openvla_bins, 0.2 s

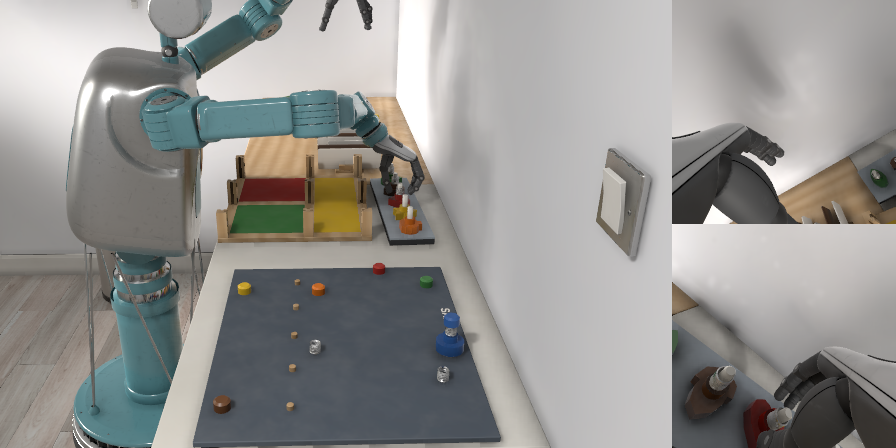R 156 -89 1642, 3 92 39, 100 0 -7, 37, tips 15 21 125, 21 73 125, 4 73 125. L 24 -499 1700, 0 91 41, -97 10 -23, 96, tips 15 12 123, 21 -106 124, 4 -106 125. Base. Camera 652, 0 -91 -41

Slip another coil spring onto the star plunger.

128 121 125 128 128 128 98 128 128 128 128 128 128 128 128 128 128 128 128 128 128 128 255 128 128 128 128 128 128 128 128 128 128 128 128
